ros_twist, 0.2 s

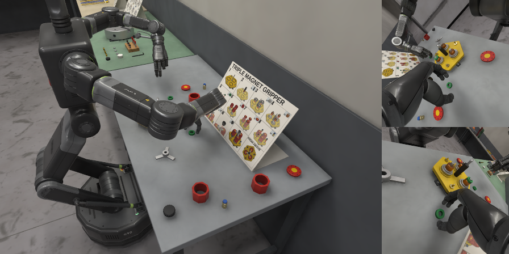R 409 -247 850, 0 0 -100, -50 86 0, 47, tips 15 16 124, 24 77 126, 6 77 125, -10 41 66, -22 39 59. L 382 138 962, 0 0 -100, 26 97 0, 46, tips 15 -17 124, 24 -77 126, 6 -77 126, -10 -40 66, -21 -39 59. Base. Camera 59 -1040 1597, 30 70 -65, 92 -40 0

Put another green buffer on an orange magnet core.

right_twist: {linear: {x: -0.001, y: 0.001, z: -0.048}, angular: {x: 0.00, y: 0.00, z: 0.00}}
right_gripper: {position: 0.046}
right_thumb: {thumb_x: 0.000, thumb_y: 0.000, thumb_z: 0.000}
right_index: {index_x: 0.000, index_y: 0.000, index_z: 0.000}
right_middle: {middle_x: 0.000, middle_y: 0.000, middle_z: 0.000}
right_ring: {ring_x: 0.000, ring_y: 0.000, ring_z: 0.000}
right_little: {little_x: 0.000, little_y: 0.000, little_z: 0.000}
left_twist: {linear: {x: 0.000, y: 0.000, z: 0.000}, angular: {x: 0.00, y: 0.00, z: 0.00}}
left_gripper: {position: 0.046}
left_thumb: {thumb_x: 0.000, thumb_y: 0.000, thumb_z: 0.000}
left_index: {index_x: 0.000, index_y: 0.000, index_z: 0.000}
left_middle: {middle_x: 0.000, middle_y: 0.000, middle_z: 0.000}
left_ring: {ring_x: 0.000, ring_y: 0.000, ring_z: 0.000}
left_little: {little_x: 0.000, little_y: 0.000, little_z: 0.000}
cmd_vel: {linear: {x: 0.000, y: 0.000}, angular: {z: 0.00}}
